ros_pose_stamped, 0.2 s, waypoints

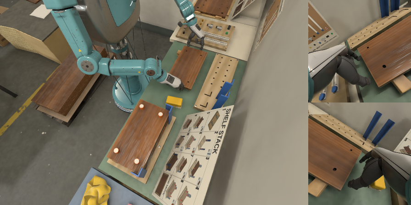R 482 -167 41, 1 25 -97, 100 -2 0, 49, tips 16 4 124, 15 91 126, 6 43 72. L 487 169 42, -1 -25 -97, -100 3 0, 47, tips 15 -4 124, 15 -89 125, 6 -44 75. Base. Camera 628 -637 808, -24 38 -89, 90 43 -6
right_pose: {position: {x: 0.4819, y: -0.1672, z: 0.0406}, orientation: {x: -0.709, y: -0.694, z: -0.090, w: 0.086}}
right_gripper: {position: 0.0487}
right_thumb: {thumb_x: 0.0156, thumb_y: 0.0038, thumb_z: 0.1244}
right_index: {index_x: 0.0151, index_y: 0.0915, index_z: 0.1258}
right_middle: {middle_x: 0.0064, middle_y: 0.0435, middle_z: 0.0719}
left_pose: {position: {x: 0.4873, y: 0.1687, z: 0.0416}, orientation: {x: 0.692, y: -0.711, z: 0.087, w: 0.088}}
left_gripper: {position: 0.0470}
left_thumb: {thumb_x: 0.0152, thumb_y: -0.0044, thumb_z: 0.1245}
left_index: {index_x: 0.0152, index_y: -0.0892, index_z: 0.1255}
left_middle: {middle_x: 0.0062, middle_y: -0.0437, middle_z: 0.0746}
base: {forward: 0.0000, left: 0.0000, turn_left: 0.000}

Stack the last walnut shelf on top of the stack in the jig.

right_pose: {position: {x: 0.4818, y: -0.1658, z: 0.0406}, orientation: {x: -0.709, y: -0.694, z: -0.090, w: 0.086}}
right_gripper: {position: 0.0485}
right_thumb: {thumb_x: 0.0154, thumb_y: 0.0035, thumb_z: 0.1244}
right_index: {index_x: 0.0151, index_y: 0.0917, index_z: 0.1258}
right_middle: {middle_x: 0.0064, middle_y: 0.0435, middle_z: 0.0718}
left_pose: {position: {x: 0.4888, y: 0.1659, z: 0.0396}, orientation: {x: 0.692, y: -0.711, z: 0.087, w: 0.088}}
left_thumb: {thumb_x: 0.0151, thumb_y: -0.0053, thumb_z: 0.1244}
left_index: {index_x: 0.0152, index_y: -0.0888, index_z: 0.1255}
left_middle: {middle_x: 0.0062, middle_y: -0.0437, middle_z: 0.0748}
base: {forward: 0.0000, left: -0.0002, turn_left: 0.000}
